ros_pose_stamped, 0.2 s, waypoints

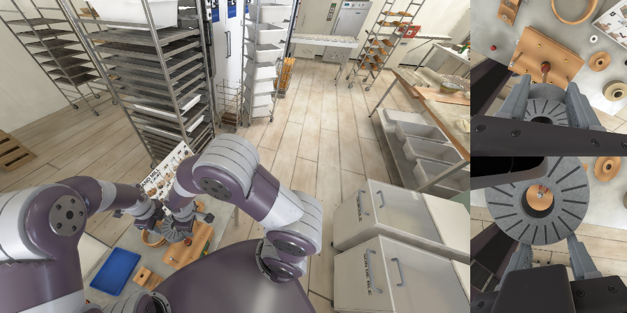R 288 42 336, 1 3 -100, 90 -43 0, 52. L 342 155 338, -2 -4 -100, 89 -45 0, 51. Base. Camera 16 -30 976, 63 -27 -73, -39 -92 0
right_pose: {position: {x: 0.2877, y: 0.0423, z: 0.3362}, orientation: {x: -0.846, y: -0.533, z: -0.014, w: 0.010}}
right_gripper: {position: 0.0517}
left_pose: {position: {x: 0.3419, y: 0.1547, z: 0.3378}, orientation: {x: 0.852, y: 0.522, z: -0.019, w: 0.012}}
left_gripper: {position: 0.0505}
base: {forward: 0.0000, left: 0.0000, turn_left: 0.000}

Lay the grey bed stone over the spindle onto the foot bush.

right_pose: {position: {x: 0.2918, y: 0.0519, z: 0.3236}, orientation: {x: -0.846, y: -0.531, z: -0.030, w: 0.018}}
right_gripper: {position: 0.0503}
left_pose: {position: {x: 0.3388, y: 0.1486, z: 0.3226}, orientation: {x: 0.846, y: 0.533, z: -0.030, w: 0.019}}
left_gripper: {position: 0.0497}
